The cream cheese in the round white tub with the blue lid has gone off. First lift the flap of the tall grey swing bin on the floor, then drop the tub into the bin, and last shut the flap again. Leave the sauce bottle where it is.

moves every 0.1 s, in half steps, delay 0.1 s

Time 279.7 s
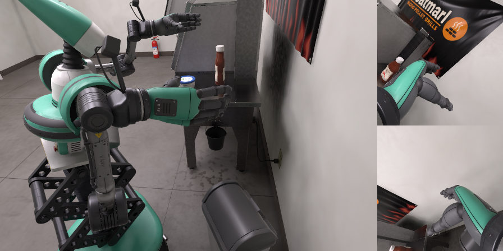C534 R502546362545515588588511454096t515488623i521606624m504606625r487607622l472604602e438619343 L498535482584505446445512417096t515512623i521394624m504394625r487393622l472396602e409591542

hold
Rm500498500
Ri498500500m500481499r500489501l500498501
Ri496500500m500456485r500458494l502476507
Ri495500500m502444462r502436467l506446496
Rm502458456r503448447l507438468
Ri498500500m502481468r502475456l504461454
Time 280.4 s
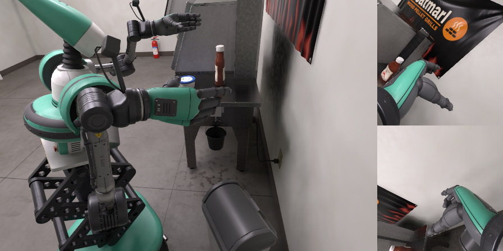C534 R502546362545515588588511454076t515488623i517605624m505553600r488551604l476564606e438619343 L498535482584505446445512417096t515512623i521394624m504394625r487393622l472396602e409591542

Rl502488462
Rm500499494l500500484
Ri500499500m500500495r500501495l501501494
R503518503496496501500t500506501i499494501 L502496514503504500500
R505550509487488504500t500511501i499489501 L506488536504510499500
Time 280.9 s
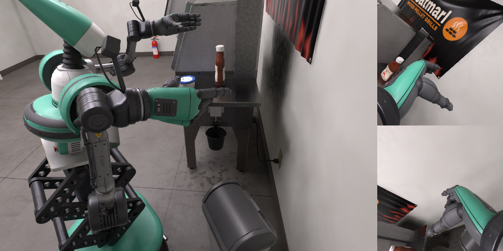C534 R502546362545515588588511454071t515488623i516604624m506543575r490539568l479539560e438619343 L498535482584505445445512417096t515512623i521394624m504394625r487393622l472396602e409591542

R510580513480480508500t500512501i500485501 L507482557507514499500
R512594519476476509500t500513500i500486500 L505478569508518500500
R514602520474474511500t500513500i500487500 L502474575510520499500
R512604522474472511500t500513500i500488500 L502472578510522499500e448476538
R514604523474472511500t500513500i500487500 L499472578511522497500e450470537
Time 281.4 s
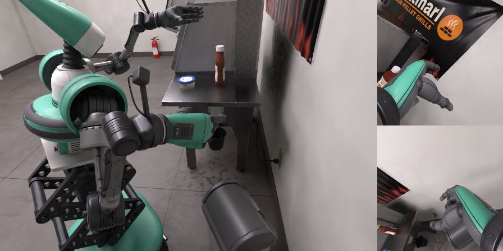C534 R504569366526534590594511469041t515507624i515583625m506543574r490540567l479539559e433625347 L500531497575508434434518427096t515512623i521394624m504394625r487393622l472396602e400590549

R513602526474472511500t500512500i500488500 L498468579511524497500
R513602529476472512500t500510500i500495500 L495470579511524497500
R513600531474472513500t500499500i500499500 L492466579511524497500
R512602533476472515500t500506499i501490498m500500499r500500498l500500499 L488468575511524497500
R513600534477472514500t500501500i500498500m500500501r500500499l500500501 L485470572513524499500
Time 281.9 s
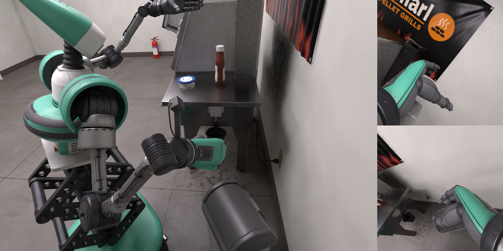C534 R507596373498554584598517491023t515519624i515572625m506543574r490540566l479539559e428629349 L499523517560514421421526445096t515512623i521394624m504394625r487393622l472396602e390582556

R513598537478472515500t500504500m500500501l500500501 L484474562511522500500
R513596540478472515500t501510498i501492498m500500499r500501499l500500499 L485476551510520499500
R512596541478472515500t500501500i500501500m500501500r500500501l500499500 L489482532506514497500
R512594541480472514500t500506499i500494499m500500499r500500499l500500499 L494492514
R515592541481472515500t499496501i499506501m500500501r500500501l500500501
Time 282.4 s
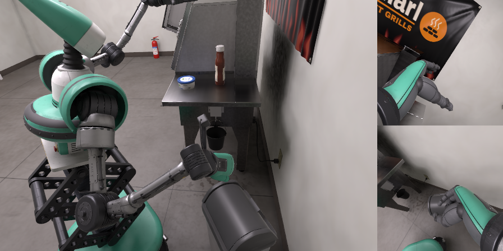C534 R509622383470566569594531512012t516527623i516566624m506543573r490540565l478539559e428627348 L495518529546519413413531461096t515512623i521394624m504394625r487393622l472396602e394579554

R515592541480472516500m500500501
R516590543480470516500 L500500500
R517588541480470514500
R522584540480470511500
R524582540480472511500
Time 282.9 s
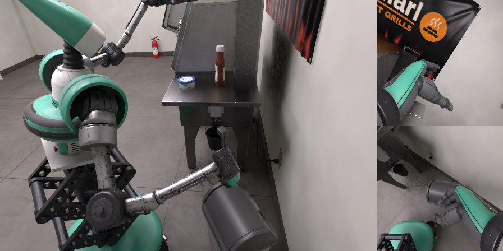C534 R512646393444569546583547530017t515524624i515570625m506543574r490540566l478539560e438623345 L495518529546519414413531460096t515512623i521394624m504394625r487393622l472396602e394579554

R529578539479470507500
R533574538479470504500
R539566535477470499500
R543562534476472495500
R546554534478472491500
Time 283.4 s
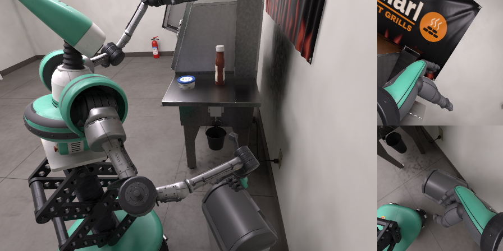C534 R520665401431571515570559541017t515524624i515570625m506543574r490540566l478539560e458616348 L495518529547519414413531460096t515512623i521394624m504394625r487393622l472396602e394579554

R547550535478472488500
R549542537478472485500
R549538539478472482500
R550534541479472481500
R550530544481472480500
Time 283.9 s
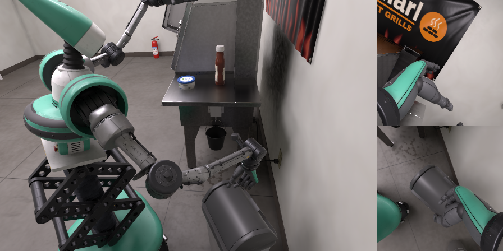C534 R532678408439577483565561545017t515524624i515570625m506543574r490540566l478539560e473616362 L495518529547519414413531460096t515512623i521394624m504394625r487393622l472396602e394579554

R550528547479472478500
R548526548479472478500
R550524549479472478500
R548522551481474477500
R548522554481474477500
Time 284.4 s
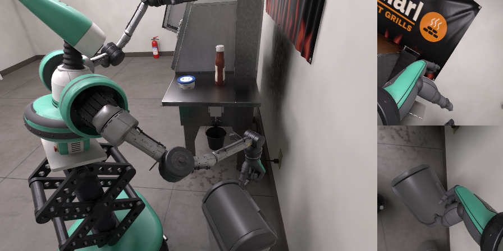C534 R546685417459579455563560549017t515524624i515570625m506543574r490540566l478539560e481618380 L495518529547519414413531460096t515512623i521394624m504394625r487393622l472396602e394579554

R547522555481472480500
R548520556481472480500
R549520558479472478500
R547518558481472480500
R547518558479474481500
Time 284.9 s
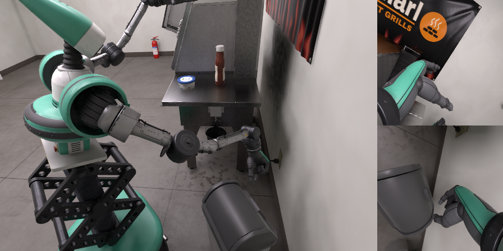C534 R559691428485574434561560553017t515524624i515570625m506543574r490540566l478539560e485618400 L495518529546519414413531460096t515512623i521394624m504394625r487393622l472396602e394579554

R534512545486480486500
R515502527495488491500
R504500510499496496500
hold
hold
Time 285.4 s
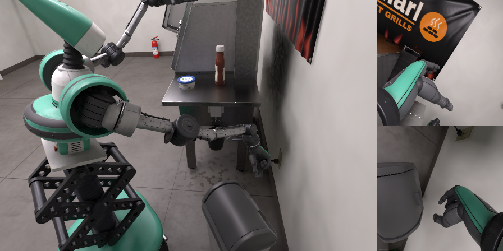C534 R565693434498568427559560554017t515524624i515570625m506543574r490540566l478539560e486613418 L495518529546519414413531460096t515512623i521394624m504394625r487393622l472396602e394579554

hold
hold
hold
R499498501
hold
R500498503
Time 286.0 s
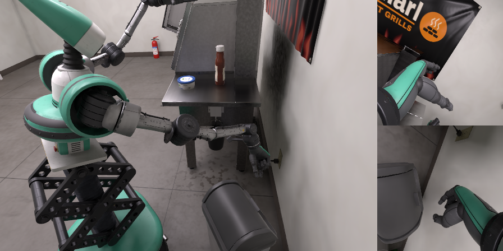C534 R565693435498568427559560554017t515524624i515570625m506543574r490540566l478539560e486613418 L495518529546519414413531460096t515512623i521394624m504394625r487393622l472396602e394579554

hold
hold
R499502499 L500502500
R497514500e502516496 L501514501e513522496
R496534498500500503500e503548483 L504532504500500503500e528550495
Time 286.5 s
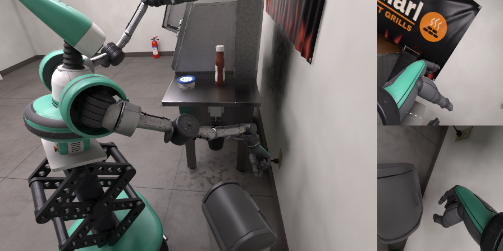C534 R565693435498568427559560554017t515524624i515570625m506543574r490540566l478539560e486613419 L495518529546519414413531460096t515512623i521394624m504394625r487393622l472396602e394579554

R497554500e505578476 L507552504e535574497
R501564499499500501500e505590476 L510564504e535584499
R503558500e506584478 L504558502e530580502
R500548500e505580476 L497548500e527572505
R499540499e506578475 L494538497e525562506
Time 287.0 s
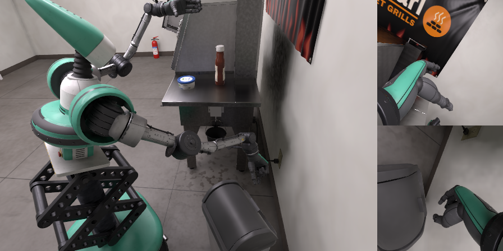C534 R564707435497568427558561554017t515524624i515570625m506543574r490540566l478539560e487630414 L497531531546520414413529460096t515512623i521394624m504394625r487393622l472396602e401596554

R500538500e505576476 L497538497e527560505
R501536499e505576479 L497534497e528558506
R501526501e505576479 L493524496e531552506
R501508501501500499500e503560480 L490508493500500497500e528534504
R503494503e502528490 L492494494e518514499
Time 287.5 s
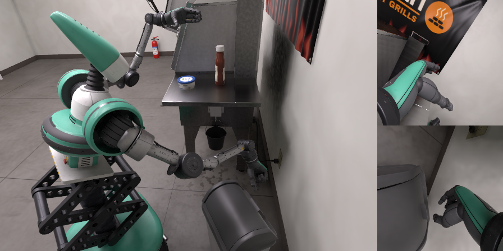C534 R564716435497568427558560554017t515524624i515570625m506543574r490540566l478539560e488650408 L496541530546520414413529460096t515512623i521394624m504394625r487393622l472396602e408612555

hold
hold
hold
hold
R496520484493514501500t500502500
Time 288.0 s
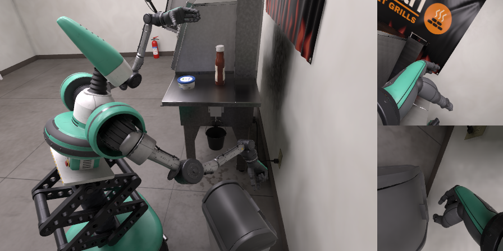C534 R565715435498569427559560555017t515524624i515570625m506543574r490540566l478539560e488653406 L495540529547519414413530460096t515512623i521394624m504394625r487393622l472396602e410613555

R492538469486526502500t500507499i500495499m500500498r500500498l501500498 L499500499
R488550459484532504500t500501500i500501500m500500499r501500500l501500500
R488548462484530504500t500504499i500497499r500500499l501500499
R487538469490518501500t500499501i499501501m500500501r500500501l500500501
R486526480t500500501i499498501
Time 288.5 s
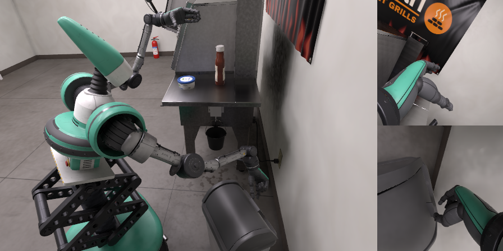C534 R562724428481561423566566536013t515528624i516568625m506543573r491540565l479539559e489651414 L495540529547519414413530460096t515512623i521394624m504394625r487393622l472396602e410613555

R489516488500500500500i500498501
R496506498500500500500t501505499i501496499
Rt500501500i500498500
Rt500503500i500497500
Rt500503500i500497500
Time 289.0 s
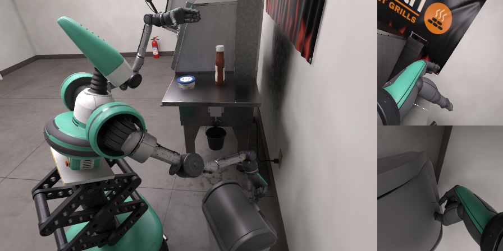C534 R560728426479559422567567532009t515530624i516565625m506543574r490540566l479539560e488652414 L495540529547519414413530460096t515512623i521394624m504394625r487393622l472396602e410613555

Rt500504500i500495500
Rt500505500i500495500
Rt500504500
Rt500504500i501495500
Rt500504500i501495500
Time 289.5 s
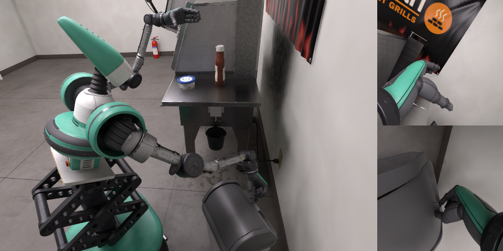C534 R560728426479559422567567532001t515535624i516559625m506543574r490540566l479539560e488652414 L495540529547519414413530460096t515512623i521394624m504394625r487393622l472396602e410613555

Rt500504500i501495500
Rt500504500i500500499
R499498499t500505500
Rt500503499i500494499
Rt501507497i502488497m500500498r500500498l500500498
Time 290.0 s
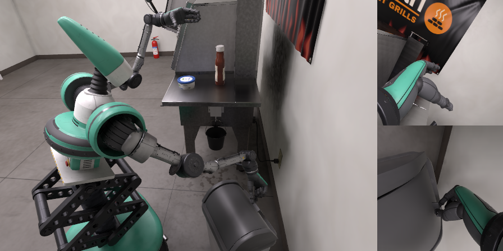C534 R560728425479559422567567532000t515540625i516558625m506544574r490540566l479539560e488652414 L495540529547519414413530460096t515512623i521394624m504394625r487393622l472396602e410613555

Rt501511495i503482494m500500497r500500497
Rt501512495m500500497l501500497
Rt501513495m500500497r500500497
Ri502484494m500500497r500500497l501501497
Rm500500497
R500486500503500492500m500500497r500500497l500500498
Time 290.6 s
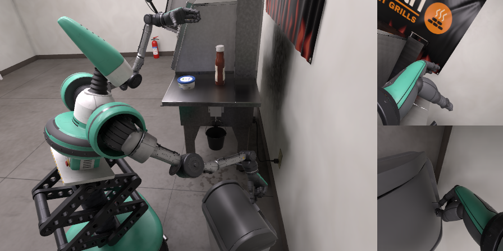C534 R560728425479559422567567532000t515541624i516556626m506544570r490540562l479540556e488652414 L495540529547519414413530460096t515512623i521394624m504394625r487393622l472396602e410613555

R501472501506500483500m500500497l500500498
R500458500509500475500m500500497r500501497l500500498
R497448500511500471500
R493444498512500469500m500500497l500501498
R489446497512500469500r499501498
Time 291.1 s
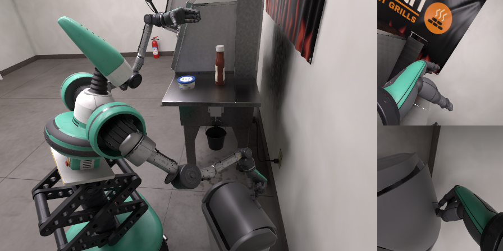C534 R561721426489566426577553536000t515541624i516555626m506544566r490541558l479540553e484657401 L495540529546519414413530460096t515512623i521394624m504394625r487393622l472396602e410613555

R482448495511502468500
R476450495509502469500m500501499r499501499l500501499
R473454495511500471500
R472458494511500473500
R473466492508500476500
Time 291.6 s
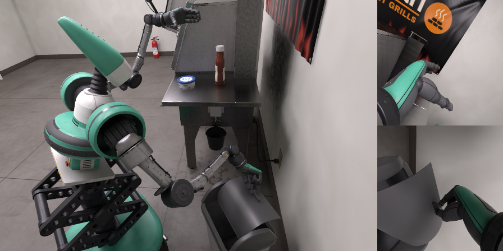C534 R558708424509573432588525539000t516540624i516555626m506545563r490542556l478542551e477659384 L495540529546519414413530460096t515512623i521394624m504394625r487393622l472396602e410613555

R478474494505500482500
R486486497503500489500
hold
hold
Rt499513495r500501500
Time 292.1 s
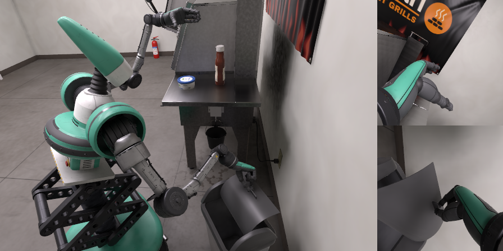C534 R554702423520574436591510540000t517540624i516555626m506545563r490542556l478542551e472658376 L495540529547519414413530460096t515512623i521394624m504394625r487393622l472396602e410613555

Rt499510497i502488496
Rt500503499i501496499
Rt500499500i500501500r500499500
Ri500501500
Rt500498500i500501500
R499500499t500497500i500501499
Rt500494500i500503499m500500502r500500501l500499501
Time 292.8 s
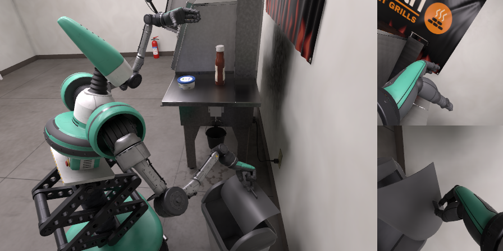C534 R554702424520574436591510540000t517539624i516559627m506545563r490542556l478542551e472658376 L495540529547519414413530460096t515512623i521394624m504394625r487393622l472396602e410613555

Rt499489500i499508498m500501504r500498503
Rt499490500i500508498m500499507r500499506l501498505
Ri500507498m500499504r500499504l501499504
Ri500502500m500497505r500500503l501498504
Rt500498500i500499501m500499504r500500502l501498503
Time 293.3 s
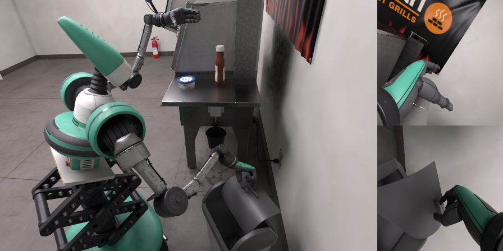C534 R554702423520574436591511540014t516527624i515569624m506544569r490540561l478540555e472658376 L495540529547519414413530460096t515512623i521394624m504394625r487393622l472396602e410613555

R499496501m500500504r500500502l501499503
R496476507m500500502r500500502
R490454515504500499500m500501502r500500502
R485436534510496490500r500500502l500501501
R482430548516492482500t500496500i500503500r500500502e502494493
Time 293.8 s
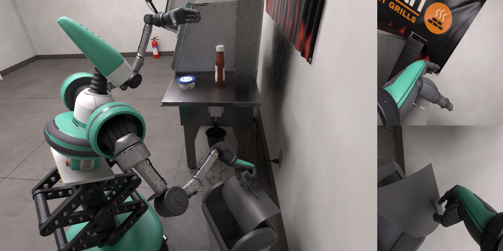C534 R553698425520575436591510541015t515526624i515569625m507543573r490540564l479538558e473658376 L495540529547519414413530460096t515512623i521394624m504394625r487393622l472396602e410613555

R482422556522490477500t500491500i500508500
R480418555525490474500t500497500i500502500l500500501
R480416552529490475500t500494500i500505500
R478412549529490478500t500498500i500502500
R476408547530490480500t500492500i500508500
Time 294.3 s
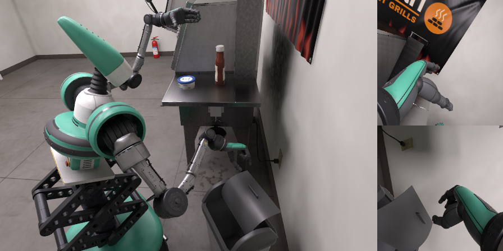C534 R549678439540579453587484547023t515520624i515573625m507544574r490540566l479539560e472657374 L495540529546519414413530460096t515512623i521394624m504394625r487393622l472396602e410613555

R476406547533490482500t500488500i500512500
R478404549536490485500t500484500i500516500e505502509
R478404549536490488500t500482500i500517500e510502516
R480404552537490490500t500484500i500514500e513506529
R480406555537492492500t500486498i500513498e515510541
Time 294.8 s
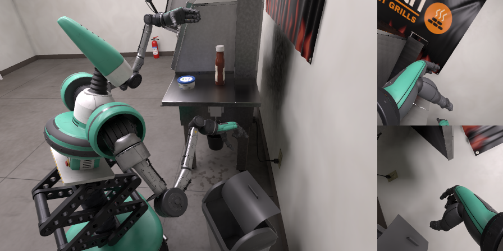C534 R544655452555581481578458546051t515502625i515592626m507544574r490540566l479539560e473658376 L495540529546519414413530460096t515512623i521394624m504394625r487393622l472396602e410613555

R480408558538492497500i500508498e520512553
R477410560538492500500t500496499e521510563
R474414560537490504500e522508570
R469416563537490507500e522504576
R463422563538490511500e518502580
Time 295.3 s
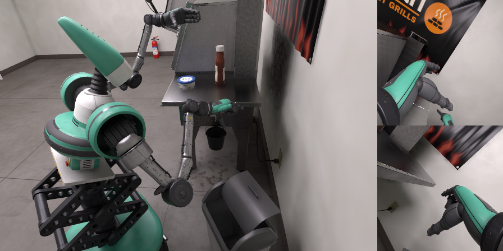C534 R539632469558581512574442534071t515488623i515604624m507544574r490540566l479539560e478660390 L495540529547519414413530460096t515512623i521394624m504394625r487393622l472396602e410613555

R457430563536492512500e515500582
R453438561535492516500e509498582
R449446562534490518500
R445454564533490521500
R440462565531490523500
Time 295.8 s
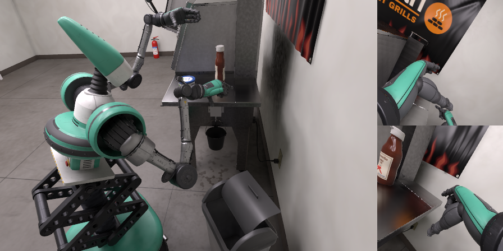C534 R528614486546578542579442521071t515488623i515604624m507544574r490540566l479539560e481660411 L495540529547519414413530460096t515512623i521394624m504394625r487393622l472396602e410613555

R439470566529490525500e488494575
R437474568528490526500e503484550
R433482569528490526500e515476530
R430486569526490528500e515476524
R429494570525488529500e515478522
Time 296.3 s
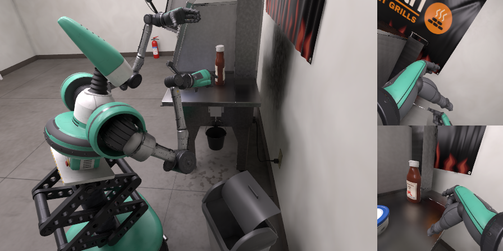C534 R512607505526572564588456515071t515488623i515604624m507544574r490540566l479539560e481657426 L495540529547519414413530460096t515512623i521394624m504394625r487393622l472396602e410613555

R429494570525488529500e518474516
R432498568522488526500e515476516
R435500562521490525500e512478516
R442502555518490522500e514478512
R454502547515492519500e507484513
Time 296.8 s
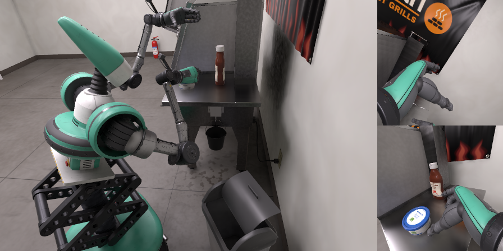C534 R494605523504560580595474515071t515488623i515604624m507544574r490540566l479539560e485651431 L495540529547519414413530460096t515512623i521394624m504394625r487393622l472396602e410613555

R472500529508494512500e498494510
hold
R497498500
R500500497
hold
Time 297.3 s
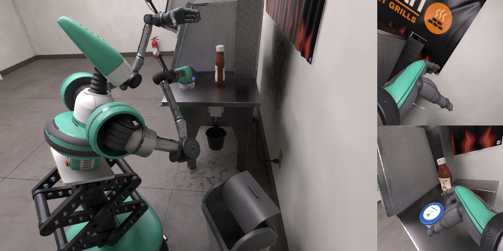C534 R487605530495555583597481517071t515488623i515604624m507544574r490540566l479539560e485649433 L495540529547519414413530460096t515512623i521394624m504394625r487393622l472396602e410613555

hold
R500498497
hold
R500500497
hold
hold
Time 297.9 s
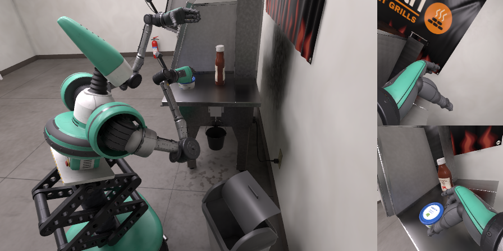C534 R487605530495555583597481518071t515488623i515604624m507544574r490540566l479539560e485649433 L495540529547519414413530460096t515512623i521394624m504394625r487393622l472396602e410613555

hold
Rt500499500i500503499
R500498500t500493497i501510496m499504512r500500505l500500501
Rt500485492i504518490m498524533r499508526l501500515
Rt502481487i505520487m497564538r496544547l497520540
Rt499483487i505516486m499578521r492579536l492562539
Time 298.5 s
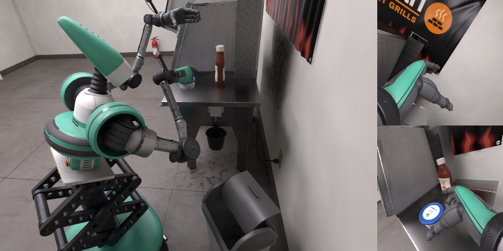C534 R487605530495555583597481518093t515477618i517616619m505555598r492542583l480538569e485649433 L495540529547519414413530460096t515512623i521394624m504394625r487393622l472396602e410613555

Ri503510490r496576514l489583509
Rt496495495i501505494m500527494r503546494l494563488
Rt498498498m500511495r505516494l499528483
Rt500499499r503510494l501508492
R501508510t502504504i500495504m500498503r502501502l502499501
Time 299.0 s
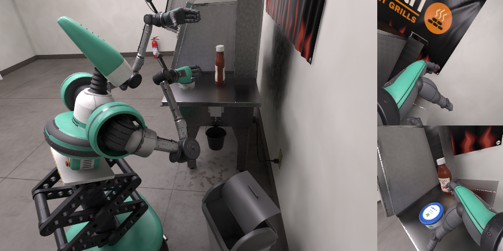C534 R487605530495555583597481518096t513464607i521630607m504628609r487624608l470621588e485649433 L495540529547519414413530460096t515512623i521394624m504394625r487393622l472396602e410613555

R503526530500502500500m500496504l501498502e497504500
R505540545t501510508i500490508m500491508r500490508l501494506e500502500
R504542548503502500500t501508506i500499501m500500501r500496503l501498502e504498499
R503534541t500503502i500499500m500500499r500497502l501498502e504496502
R501526533i500498502m500496503r500497502l500498502e498498504
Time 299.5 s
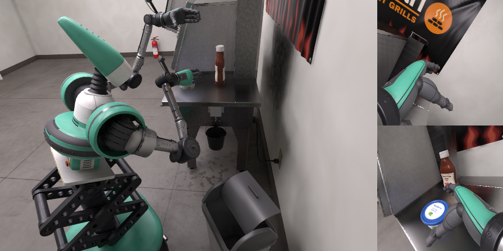C534 R488613539497554584597481516096t515473615i521623613m504624614r488621613l471618591e485649433 L495540529547519414413530460096t515512623i521394624m504394625r487393622l472396602e410613555

R498520527500500500500t500503502i500491507m500490507r500496503l500497503e500494506
R497520525t500509505i500490508m500489508r500496503l500496503e508486503
R500516520t500506504i500500499m500500499l500497503e514484500
Rt500506502i500499499m500500499r500496503l500496503e508490500
Rt500497499i500497502m500498502l500497503
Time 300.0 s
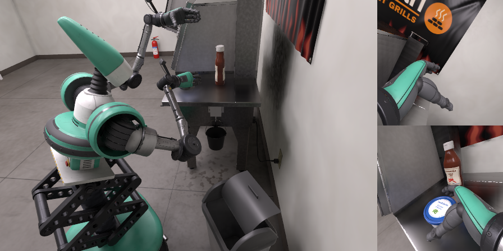C534 R488618545497554584597481516096t515479618i521616617m504616619r488616616l472614595e487647434 L495540529547519414413530460096t515512623i521394624m504394625r487393622l472396602e410613555

Rt501500500i500498502m500497503
Rt500501501i500498502m500496503r500494503l500495504
Rt500504502i500495503m500495503r500494503l500496503
Ri500496503m500495503l500493505
Rt500504502i500495503m500495503r500495501l500494504
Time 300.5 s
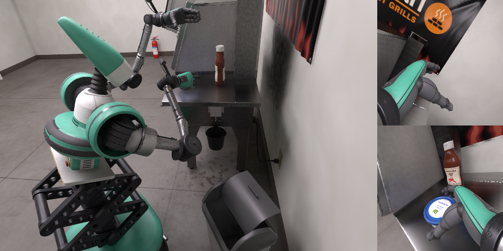C534 R488618545497554584597481516096t515481619i521612621m504611623r488609621l472607600e487646434 L495540529547519414413530460096t515512623i521394624m504394625r487393622l472396602e410613555

Rt500504503i500494503m500494502r500496501
Rt500504502i500494503m500494501r500496501
Rt500505502i500495502m500495500r500494500l501497502
Rt500507502i500496501m500495500l501496502
Rt500502501i500497501m500499500r500496500
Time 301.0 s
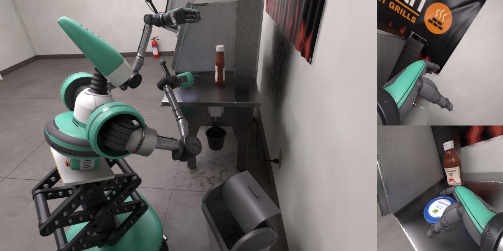C534 R488618545497554584597481516096t515486622i521604625m504604625r488601622l472600605e487646434 L495540529547519414413530460096t515512623i521394624m504394625r487393622l472396602e410613555

Ri500495501r500495500l500498501
Rt500509503m500497501r500497500
Rt500514504i500493502m500495501
Rt500519504i500492502m500494501
Ri499492502m500492501
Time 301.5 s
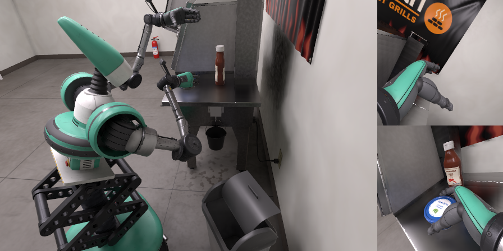C534 R488618545497554584597481516096t515491624i521600626m504605625r488597621l472598606e487646434 L495540529547519414413530460096t515512623i521394624m504394625r487393622l472396602e410613555

Rt500513503i499494501m501490501r500497501
Ri499496501m501489501r500496501
R500496500t499510502
R500476494
R502452490
R500436486500500500500
